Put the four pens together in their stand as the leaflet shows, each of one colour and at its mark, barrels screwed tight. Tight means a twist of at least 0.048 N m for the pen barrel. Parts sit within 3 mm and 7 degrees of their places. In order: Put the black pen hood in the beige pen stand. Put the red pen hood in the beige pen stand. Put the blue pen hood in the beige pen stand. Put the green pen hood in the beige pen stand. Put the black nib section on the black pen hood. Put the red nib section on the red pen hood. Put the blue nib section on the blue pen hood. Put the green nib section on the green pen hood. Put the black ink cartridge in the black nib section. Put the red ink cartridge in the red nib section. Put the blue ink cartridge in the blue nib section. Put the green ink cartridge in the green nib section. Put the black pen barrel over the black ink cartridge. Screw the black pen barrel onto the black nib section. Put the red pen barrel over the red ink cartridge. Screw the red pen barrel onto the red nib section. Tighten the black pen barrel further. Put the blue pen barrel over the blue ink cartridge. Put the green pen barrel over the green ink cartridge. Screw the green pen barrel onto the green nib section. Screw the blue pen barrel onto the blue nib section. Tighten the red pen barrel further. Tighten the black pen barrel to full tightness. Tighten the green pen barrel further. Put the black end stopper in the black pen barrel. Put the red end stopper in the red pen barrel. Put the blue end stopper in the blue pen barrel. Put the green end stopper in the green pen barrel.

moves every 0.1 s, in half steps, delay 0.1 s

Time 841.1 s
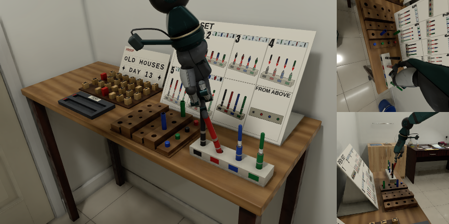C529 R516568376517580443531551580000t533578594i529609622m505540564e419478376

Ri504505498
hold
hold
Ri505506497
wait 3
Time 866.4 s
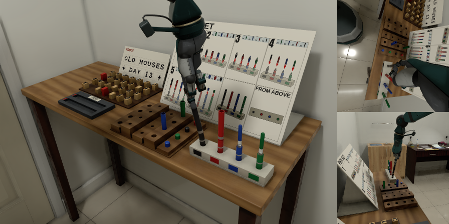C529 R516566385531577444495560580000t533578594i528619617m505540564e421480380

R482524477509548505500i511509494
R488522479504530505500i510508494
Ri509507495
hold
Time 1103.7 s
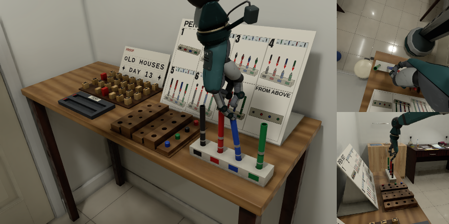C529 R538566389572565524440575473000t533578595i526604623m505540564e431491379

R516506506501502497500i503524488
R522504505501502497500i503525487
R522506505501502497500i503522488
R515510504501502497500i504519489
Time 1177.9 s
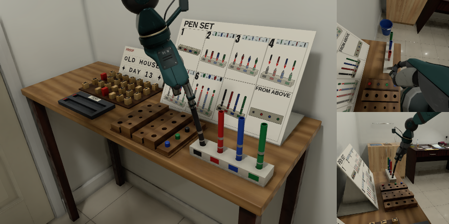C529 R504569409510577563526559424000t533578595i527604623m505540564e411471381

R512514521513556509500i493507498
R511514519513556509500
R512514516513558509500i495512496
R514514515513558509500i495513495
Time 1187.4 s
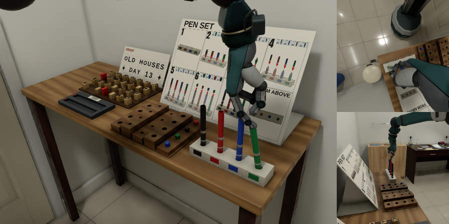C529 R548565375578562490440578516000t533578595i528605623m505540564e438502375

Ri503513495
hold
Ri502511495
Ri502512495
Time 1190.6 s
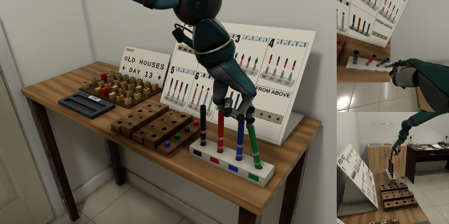C529 R523572368471595488594530514000t533578595i532617619m505540564e428486369

R489520519521564507500i498497502
R494518521522564509500i498496502
R497518521522564509500i497496502
R501516524521564507500i497496502
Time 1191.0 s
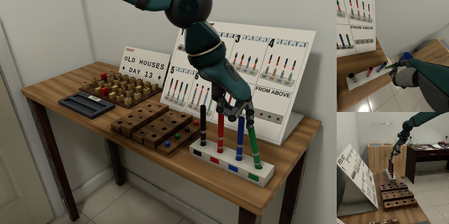C529 R521573374473595518592531476000t533578595i532614620m505540564e425484370

R502516528522564509500i496496502
R505514529522564509500i496496502
R510514529524564508500
R512512530524564508500i495497501
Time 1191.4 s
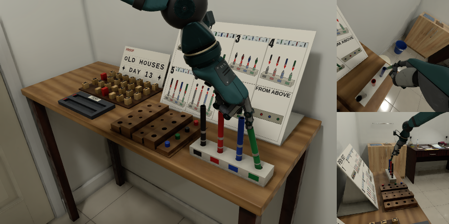C529 R523572380487590542574537444000t533578595i532611621m505540564e425483371

R514512529522564509500
R516510528522564509500i495498500
R518508527524566508500i494499500
R519508526524566508500
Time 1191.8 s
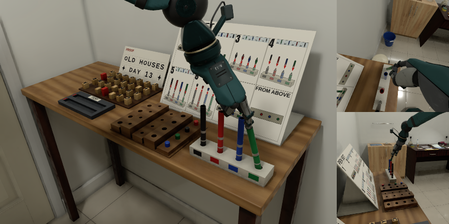C529 R528571384509581558544549425000t533578595i530606622m505540564e425483372

R519508524524566508500
R519508522521564507500i495502499
R521508521523564507500
R522508518523566507500
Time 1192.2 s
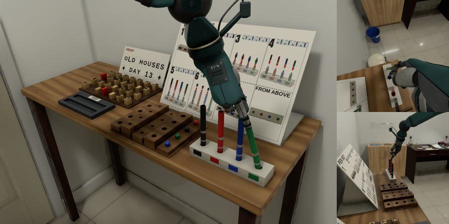C529 R533569386534572560507562422000t533578595i528603623m505540564e426485374

R522506514522566505500i497505498
R522506509522566505500i497507498
R522504505522566505500i498508498
R521504503521566503500i498510497
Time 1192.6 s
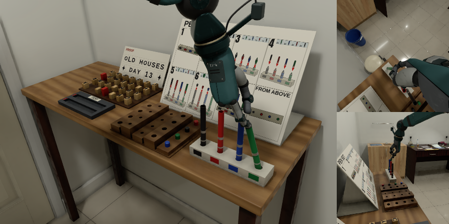C529 R539567385559564549473573437000t533578595i526602623m505540564e428487375

R521506498521566503500i499510497
R519508493521566503500i500511497
R517508489519562502500i500512496
R511510495513540500500i500512496
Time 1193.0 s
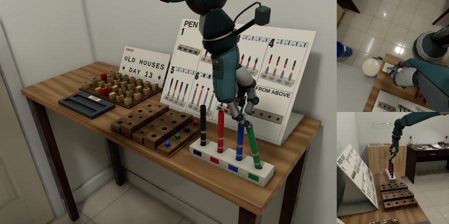C529 R543566382575560527449579467000t533578595i526603623m505540564e431491375

R505512502506518499500i501513495
Ri502514495
Ri502515494
R501514506500500500500i502516494
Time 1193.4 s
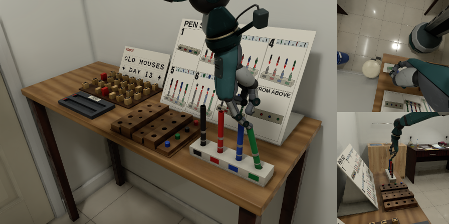C529 R544565380578559520445580477000t533578595i527606623m505540564e432492375

Ri502517493
hold
R501516506
R503516505
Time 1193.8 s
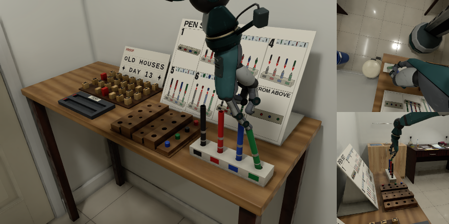C529 R544565380578559520445580477000t533578595i529608622m505540564e432492375

R512512505
R521508506501500497500
R527506505500500496500
R527506505501500493500i502513493
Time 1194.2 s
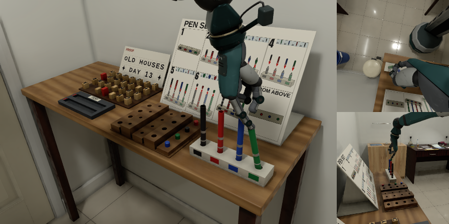C529 R547564380579559520446581477000t533578595i528612621m505540564e433494375

R529506506501502493500
R528508507501500493500
R521512506501500493500i501507496
Ri500505496
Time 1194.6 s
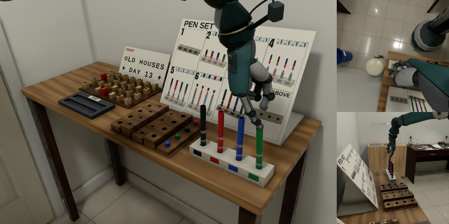C529 R552563380580556520448582477000t533578595i530617619m505540564e436498375

Ri500505497
Ri500506496
R506512508
R506510508i499506497
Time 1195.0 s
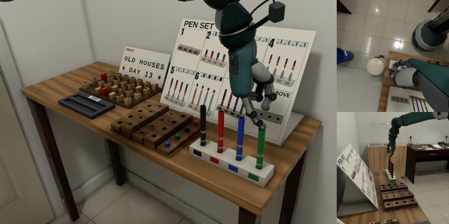C529 R552563380581556520449583477000t533578595i530616618m505540564e436498375

R504506509i499505498
R502504508i499503499
R502500508
R502498508499498498500i499502499
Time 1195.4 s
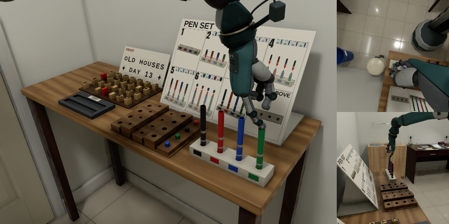C529 R552563380581555520449583477000t533578595i530617618m505540564e436498375

R497496512493480499500i499501500
R490494516486458498500i499499501
R482498518476432496500i499498501
R474504519468412498500i500493503
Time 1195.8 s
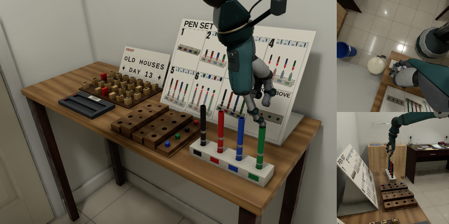C529 R551562383576557532456581461000t533578595i529617618m505540564e435497375

R469510515463402498500i500493503
R467512509463402498500
R465512501463402498500
R466512494462402499500
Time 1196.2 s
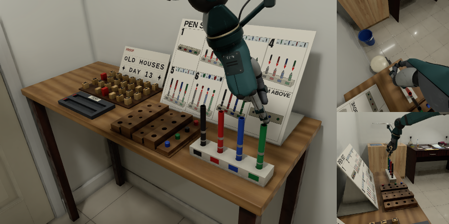C529 R543564387545567559498566425000t533578595i529610621m505540564e431491375

R469514486462402500500
R472512483462404500500
R473510477462404500500
R476506474462402500500
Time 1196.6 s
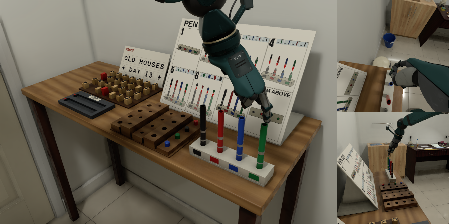C529 R534568383499585552559543431000t533578595i528610621m505540564e429488372

R482504469462404500500
R490504465462404500500
R496502464462402500500
R503498465462402500500
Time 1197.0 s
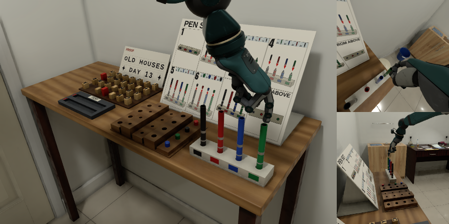C529 R531569374474595517592530477000t533578595i528610621m505540564e431490370

R510496466462402500500
R515494466463402502500
R521492470463400502500
R525490474462398500500
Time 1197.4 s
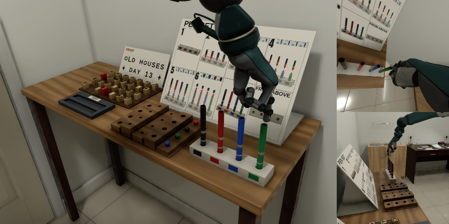C529 R533568367474594478591531528000t533578595i528610621m505540564e433494369

R529488482462396500500
R531486487462398500500
R535488494463396502500
R536490500463396502500
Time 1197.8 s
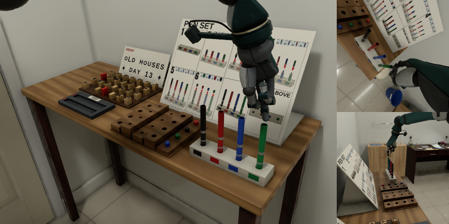C529 R541564362504583445552545573000t533578595i528610621m505540564e437501370

R535492508462396500500
R533490513464394500500
R528492520462394499500
R523494524462394499500
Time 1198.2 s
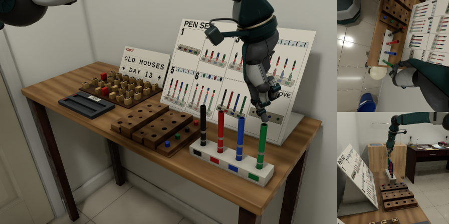C529 R549562364548568444493566575000t533578595i528610621m505540564e441508372

R517494530463394498500
R512496534464398500500
R507498532470416499500
R502498523478440500500
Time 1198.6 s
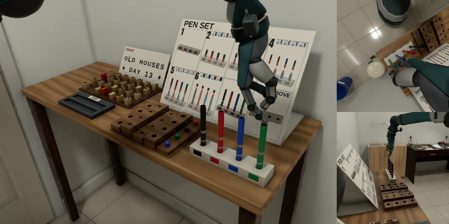C529 R554561373581556481450582528000t533578595i528610621m505540564e439504374

R499500512488466499500
R499500503496488500500
R500500500
hold
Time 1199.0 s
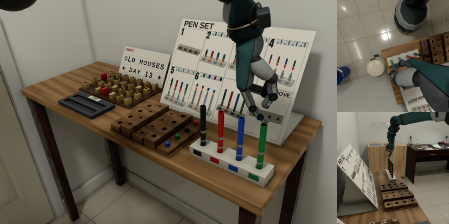C529 R554561375583555490447583516000t533578595i528610621m505540564e438502375

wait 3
R501502502
R502504504
R502508504
R501508502
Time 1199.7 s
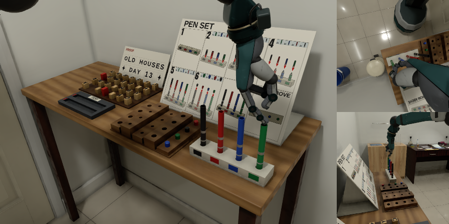C529 R554561375583555490447583516000t533578595i528610621m505540564e438503375

R501508502
R501508502
R501508502
R500508500i501504499
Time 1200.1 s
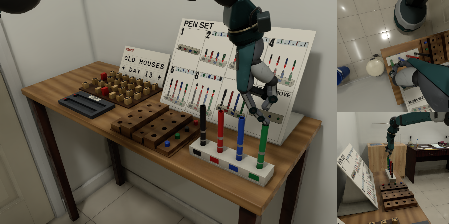C529 R554562376583555490447583517000t533578595i528607622m505540564e438503375

R500508500i501505498
R500510500
R498510501i500507498
R496510500499500503500i500508497
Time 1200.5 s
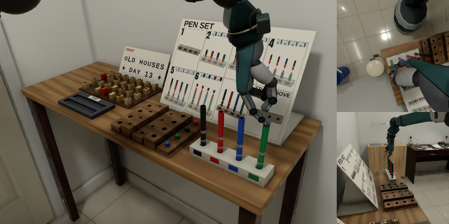C529 R554563376583555490447583516000t533578595i529604623m505540564e438503375

R493512499500500504500i500509497
R490514498499500507500
R488514497499500507500
R488516497499500507500i500511496
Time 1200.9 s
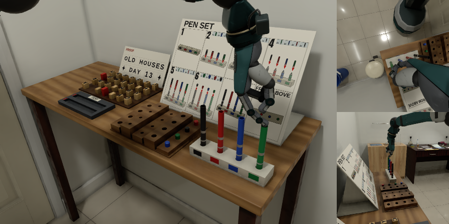C529 R553563375581557490445582516000t533578595i528603623m505540564e438503375

R488516497501502506500i500513495
R488516499501502506500i500515495
R491516500i500517494
R494518501i501517494
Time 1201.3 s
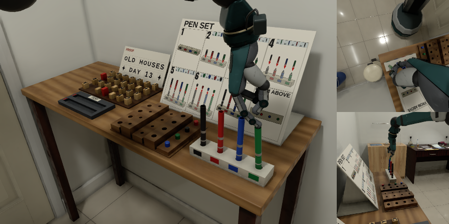C529 R549564374579561489441579516000t533578595i528602623m505540564e438502375

R498518501500500500500
Ri500517493
Ri501515493
hold
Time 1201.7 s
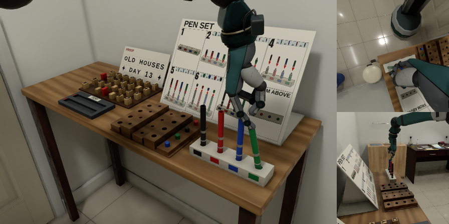C529 R548565374578562489440578516000t533578595i528609622m505540564e437501375

Ri502514493
hold
hold
R500516487508526498500i503511494
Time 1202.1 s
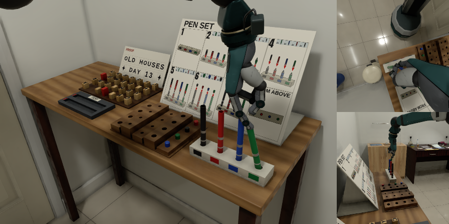C529 R548564374578562489440578516000t533578595i528612621m505540564e438501375

R497518475513552496500
R494518470518564496500
R491520469518564496500i503511495
R490520469518564496500i503510495
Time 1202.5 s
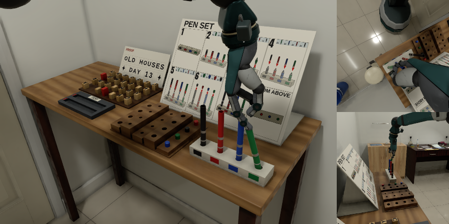C529 R547565370573563472449577538000t533578595i528611620m505540564e437501374

R487522469518566496500
R487522469519566498500
R487522469519564498500i504510496
R485522469519564498500i505509496
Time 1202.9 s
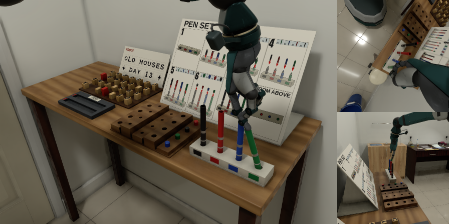C529 R543566364552568448479569569000t533578595i527611620m505540564e437500372

R482524469519564498500
R481526469518564500500
R478526473518564500500
R477526476518564500500i505507497
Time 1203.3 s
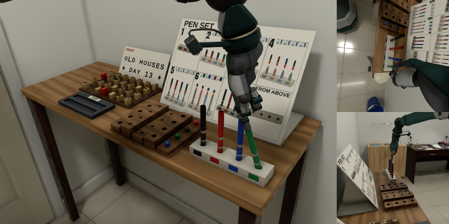C529 R538567361530574440510560579000t533578595i528612620m505540564e436498371

R478526477519564498500
R477528480518564500500i505505498
R475528481518564500500
R474528484519564502500i504504498
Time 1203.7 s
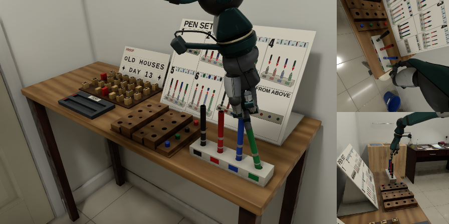C529 R533569361504582444547548574000t533578595i529613620m505540564e434495370

R475526485519564502500i503503498
R477526489519562502500
R478528495520562504500
R478526500520564504500
